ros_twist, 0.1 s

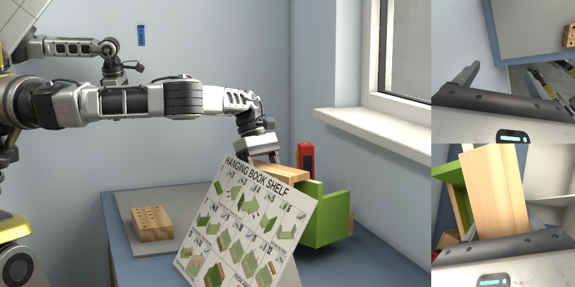R 434 -533 182, -10 -41 -91, -99 17 4, 76. L 542 104 292, 17 1 -99, -85 -50 -15, 96. Base. Camera -775 -1351 613, 76 61 -22, 62 -78 -3

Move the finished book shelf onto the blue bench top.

right_twist: {linear: {x: -0.021, y: -0.163, z: -0.002}, angular: {x: -0.02, y: 0.00, z: 0.13}}
right_gripper: {position: 0.036}
left_twist: {linear: {x: 0.000, y: 0.000, z: 0.000}, angular: {x: 0.00, y: 0.00, z: 0.00}}
left_gripper: {position: 0.096}
cmd_vel: {linear: {x: 0.000, y: 0.000}, angular: {z: 0.00}}
